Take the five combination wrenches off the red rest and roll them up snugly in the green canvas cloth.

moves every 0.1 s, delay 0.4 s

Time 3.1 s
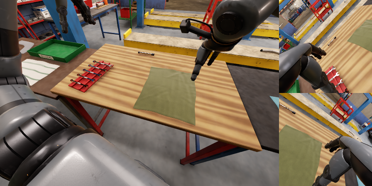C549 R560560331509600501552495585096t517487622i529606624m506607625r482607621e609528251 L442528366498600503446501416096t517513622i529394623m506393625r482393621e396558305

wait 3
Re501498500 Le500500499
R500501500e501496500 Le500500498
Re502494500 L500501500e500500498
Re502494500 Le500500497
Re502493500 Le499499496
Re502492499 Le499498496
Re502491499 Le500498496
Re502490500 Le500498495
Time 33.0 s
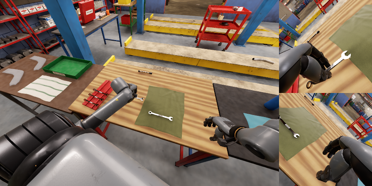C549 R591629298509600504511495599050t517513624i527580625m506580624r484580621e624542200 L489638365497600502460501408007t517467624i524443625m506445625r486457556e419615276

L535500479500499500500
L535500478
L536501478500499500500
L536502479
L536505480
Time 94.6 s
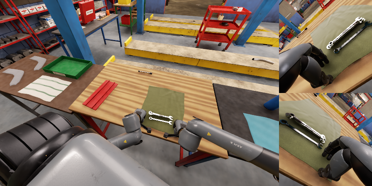C549 R561661310510599505532492594033t517522623i526572625m506572625r485572621e615578233 L502656329497600505466504406033t517478623i526428624m506428624r487460567e417614256

Lt500502500
Rt501498501
hold
R500503501t500503501i500495500m500494500r500495500 L500503501t500497500i500504500m500504500
R501503502t500504500 L501503503
R501503503t500505500i499495500m500494500r500495500 L501503504i500504500m500504500
R502503505t501506500i499495500m500494500r500495500 L501503505t501496500i500504500m500504500
R502503505i499495500m500494500r500495500 L501503505i500504500m500504500
R502503505t501506500i499494500m500494500r501494500 L501503505t501496500i500504500m500504500
R502503505t500506500i499494500m500494500r500494500 L501503505t501496500i500504500m500504500
R502503505t500507500i499494500m500494500r501494500 L501503505t500495500i500504500m500504500
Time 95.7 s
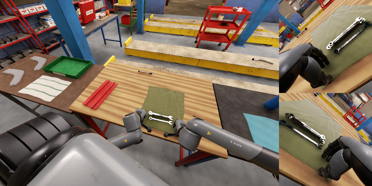C549 R561660311510599504532493594026t516524624i525566625m506566625r486567621e615578234 L502656330498600505466503406028t516477623i525433624m506433624r487460567e418615257

Rt500507500i499494500m500494500r501494500 L501503504t500495500i500505500m500505500
R502503502t501507499i499494499m500494499r501494500 L501504503t500495500i500505500m500505500
Rt501508499i499493499m500493499r501494500 Lt501495500i500505500m500505500
Rt500507499i499494499m500494499r501494499 L500503501t501494500i500505500m500505500
R501503501t500505500m500496500r500495499 Lt501493500i500505500m500505500
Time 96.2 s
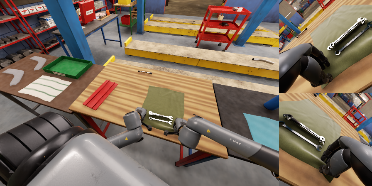C549 R561660313510599505532493594010t516530624i524557625m506556625r487557621e615578235 L503656332497600505466504406018t516474624i525439625m506439624r487460567e418615258

Rt500503499i500499499m500499499 Lt500494500i499505500m500505500
Rt501508498i500496499m500497499 Lt500493500i499506500m500505500
Rt501512496i499493498m500496498 Lt500492500i499506499m500505500
R501504501 L500504501t501492499
Lt501494499m500503499
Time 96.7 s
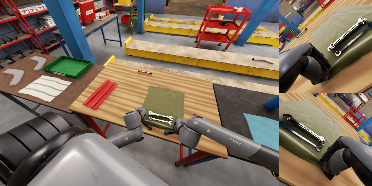C549 R561660313510599505532492594000t516536624i524551625m506549625r487549621e615578235 L503655332498600505466504406006t517469624i524446625m506447625r487460567e419615258

Rm500496498 Lt501490497i500505498m500505497r500500499
Lt502486495i499507497m500507496r500500497
hold
Lr500500497
Lr500500497
Rt502518494i499491496m500494497 Lt502481494i499510496m500509496r500500497
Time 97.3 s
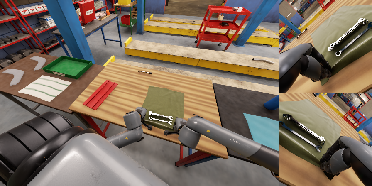C549 R561660313510599505532492594000t516536624i524550625m506549625r487548620e615578235 L503655332498600505466504406000t516465625i524450625m506450626r487460566e419615258

Rt503525490i499486494m500492496 Lt503473490i499514494m500512493r500500497
Rt503526490 Lt504473489i499515494m500512493r500500497
hold
R502503500 L500503501r500499498
R502501500 L500501501
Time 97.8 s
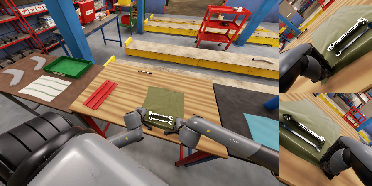C549 R561660313510599505532492594000t516537624i524550625m506549625r487548620e615578235 L503655332498600505466504406000t516464624i524450625m506451625r487460561e418615258

R501499501 L500499500r500499499
R501496501i499485493m500491495 L500497500t504472489r500499499
R501493501 L500494501r500499499
R501492502 L500492502r500499499
R501492502 L500492502
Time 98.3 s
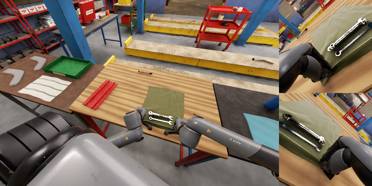C549 R561660313510599505532492594000t516538624i524551625m506549625r487548620e615578234 L503655332498600505466504406000t516464624i524451625m506452625r487459558e419615258

R501492503 L500492503
R501494502 L500493503
hold
hold
hold
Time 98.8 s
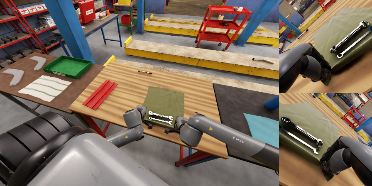C549 R562657313510599505532492594000t516538624i524551625m506549625r487548620e615576235 L503652332498600505466504406000t516464624i524450625m506452625r486457556e419616258

hold
L500500500
hold
R500500500
hold
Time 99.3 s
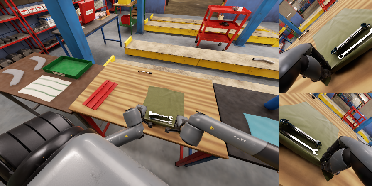C549 R562655314510599505532492594000t516538624i524551625m506549625r487548620e615575235 L503650333498600505466504406000t516464624i524450625m506452625r486457556e419616259

hold
hold
hold
hold
hold
R500499501499500501500 L500499500499500500500
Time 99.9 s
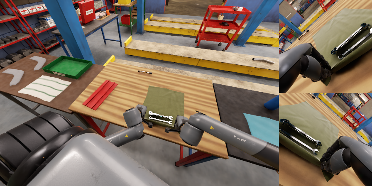C549 R562656314510599505532492594000t516538624i524551625m506549625r487548620e615575235 L503650333498600505466504406000t516464624i524450625m506452625r486457556e419616259

R501498501498500501500 L500498502498500501500
R502497502497500501500 L501497504498500501500
R502496504497500501500 L501496504497500501500
R502494505496500501500 L501494504495500502500
R502493505495500502500 L502493505495500502500
R502494505494500502500 L502494506495500502500
R502494506494500502500 L502495506494500502500
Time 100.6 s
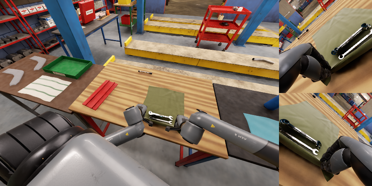C549 R562655314509600502532495595000t516538624i524551625m506549625r487548620e615574235 L503650334497600503466501406000t516464624i524450625m506452625r486457556e420616260

R503495507494500502500 L503495507494500502500
R503495507494500502500 L503495508494500502500
R503496507494500502500 L503496507494500502500
R504497508495500502500 L503497507494500502500
R503497508495500502500 L503497508494500502500
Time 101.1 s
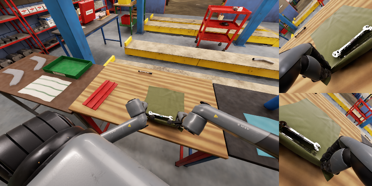C549 R563652317505600493532505594000t516538624i524551625m506549625r487548620e615571238 L504647336493600493466491406000t516464624i524450625m506452625r486457556e425619266

R503497508494500502500 L503498508494500502500
R503498508493500502500 L503499508494500502500
R503499508493500502500 L503499509494500503500
R503500508494500502500 L502499509494500503500
R503500508494500502500 L503500509493500502500
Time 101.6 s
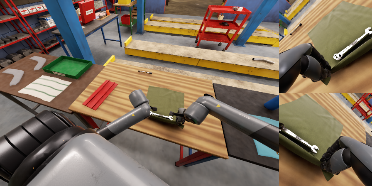C549 R564650320502598482532517593000t516538624i524551625m506549625r487548620e614570242 L506646340490598482467479408000t516464624i524450625m506452625r486457556e431620274

R503500507494500502500 L503500508494500502500
R502500507495500502500 L502500506495500502500
R502501505496500502500 L501500504496500501500
R502500503 L501499503497500501500
R501500501499500500500
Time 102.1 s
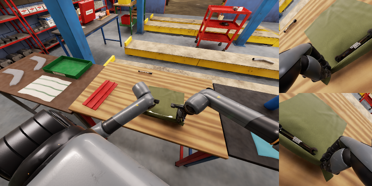C549 R565650324498595470531529590000t516538624i524551625m506549625r487548620e611570247 L508646345486594470468467411000t516464624i524450625m506452625r486457556e438621282

L500500500
hold
hold
hold
hold
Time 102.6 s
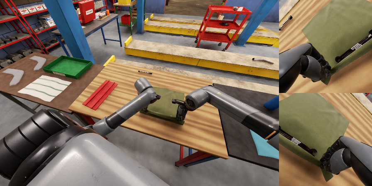C549 R566651326496593464531536588000t516539624i524551625m506549625r487548620e609571250 L508646347483592463469460414000t516464624i524450625m506452625r486457556e442621285

hold
hold
hold
hold
hold
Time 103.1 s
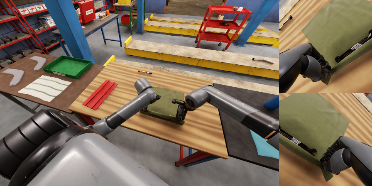C549 R566651326496593463531536588000t516539624i524551625m506549625r487548620e609571250 L508646347483592464469460414000t516464624i524450625m506452625r486457556e442621285

hold
hold
hold
hold
hold
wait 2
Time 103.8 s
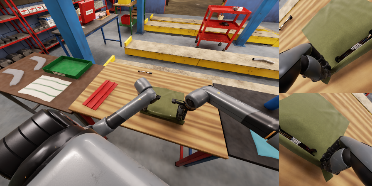C549 R566651326496593463531536588000t516539624i524551625m506549625r487548620e609571250 L508646347483592464469460414000t516464624i524450625m506452624r486457556e442621285

hold
hold
hold
hold
hold
hold
Lm500511494
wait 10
R500500501499500501500 L500500501499500500500
R501500503498500501500 L500500503
R502500504497500501500 L501500504497500501500
R502501505497500502500 L502501505496500501500
R503502506496500502500 L502501507496501501500
R503502507495500502500 L502501507495500502500
R503501507495500501500 L503501507495500502500
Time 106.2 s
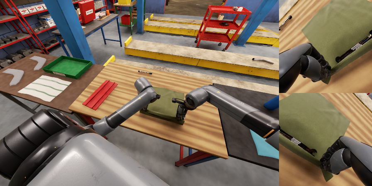C549 R566651327495592462530538587000t516539624i524551625m506549625r487548620e608571250 L508646348483591462469459414000t516464624i524450625m506453624r486457556e442621286

R503502507495500501500 L502502507495500501500
R503503507496500502500 L502503506495500501500
R502503507496500502500 L501503506495500502500
R502503506496500502500 L502503507496500502500
R502503506496500501500 L502504507496500501500
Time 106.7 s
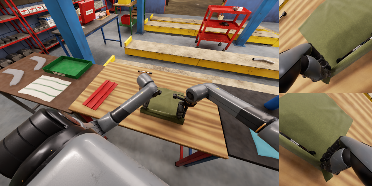C549 R568652329492588454529546584000t516539624i524551625m506549625r487548620e605572254 L510647351480587454470450419000t516464624i524450625m506453624r486457556e447619291

R502504505496500501500 L502504505496500501500
R501504504496500501500 L501504505497500501500
R501503503 L501503503498500501500
R501501502499500501500 L501501502
R501500501 L500500501499500500500
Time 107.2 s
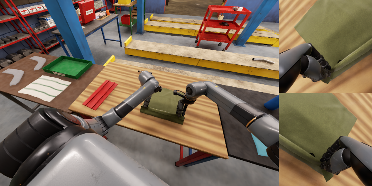C549 R568654333489584447527554580000t516539624i524551625m506549625r487548620e600573259 L511650355478582447472442423000t516464624i524450625m506453624r486457556e451618296

hold
R500500500
hold
L500500500
R501501500
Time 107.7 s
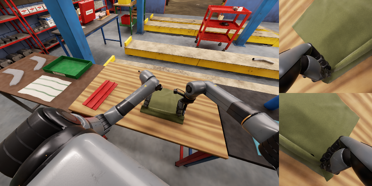C549 R569655334488582444526557578000t516539624i524551625m506549625r487548620e596574261 L511651356477580444472439425000t516464624i524450625m506453624r486457556e453617298

R501501501 L501501501
R501502502 L501502503
R501502503 L501503504
R501503504499500499500 L501504504
R501503505 L502504504
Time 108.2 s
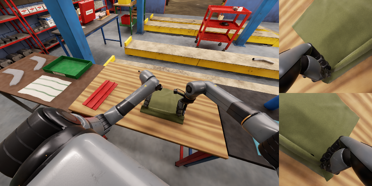C549 R569655334488582444526557578000t516539624i524551625m506549625r487548620e596574261 L511651356477580444472439425000t517464624i524450625m506453624r486457556e453617298

R502504504 L502503504501500501500
R502505504 L501503504
R502505503501500500500 L501504504
R501505503 L501505503501500499500
R501506502502500499500 L501505502
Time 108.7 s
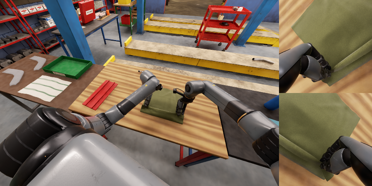C549 R569656336488581443527558577000t516539624i524551625m506549625r487548620e594575263 L512653358477580444472439425000t516464624i524450625m506453624r486457556e454616299

R501505502 L501506502501500500500
R501504502501500499500 L501505502502500500500
R501504502 L500504501
R501504501501499500500 L500503501
L500503501
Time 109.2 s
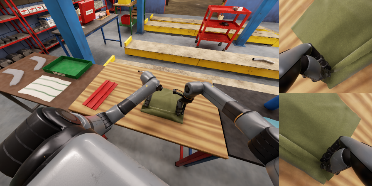C549 R570659338489583445527556578000t516539624i524551625m506549625r487548620e592576264 L513655360477580445472441424000t517464624i524450625m506453624r486457556e455616300

R501501500501500500500
hold
hold
hold
R500499500t504522491i499487495m500493496r500501501 L500499501t503475490i499512495m500509494r500500501
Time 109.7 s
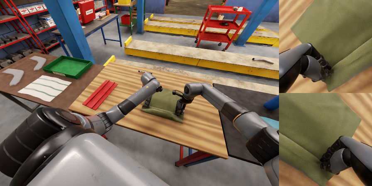C549 R570661338490583446527555579000t516539624i524551625m506549625r487548620e591577264 L513657361477581446472442424000t517464624i524450625m506453624r486457556e455616300

R500498500t502510496i500497498m500501498r499507501 Lt502487495i500502498m500499498r500501504
R500497500t501497499i501508500m500510499r499513500 L500498501t501500499i501490501m500488500r500503507
R501497501t501493500i501513501m500511499r499510500 L500498502t500505499i501487501m500485500r500501506
R501498503t501491500i501514500m500512500r499508500 L501498504t500507500i501489499m500486501r500500506
R501498505t500494500i501508499m500506500r500505500 L502498505i501492499m500494501r500500504
R502499507t500498500i500502499 L502498507t500502500i500497499
